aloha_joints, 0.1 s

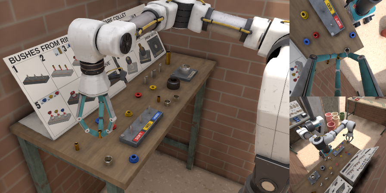R joints 105 -6 -88 95 99 -90 -24, 455 240 89, 0 1 -100, -57 82 0, 6, tips 0 -8 198, 8 6 199, -9 6 199. Torso joints 283. Base. Camera 15 610 573, 50 -68 -54, -80 -60 0
[1.825, -0.105, -1.530, 1.657, 1.726, -1.576, -0.414, 0.04, 0.000, -0.008, 0.198, 0.008, 0.006, 0.199, -0.009, 0.006, 0.199, 0.283, 0.000, 0.000, 0.000]

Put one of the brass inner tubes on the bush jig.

[1.834, 0.004, -1.532, 1.804, 1.744, -1.568, -0.375, 0.02, 0.000, 0.005, 0.193, -0.008, -0.005, 0.191, 0.007, -0.004, 0.191, 0.283, 0.000, 0.000, 0.000]
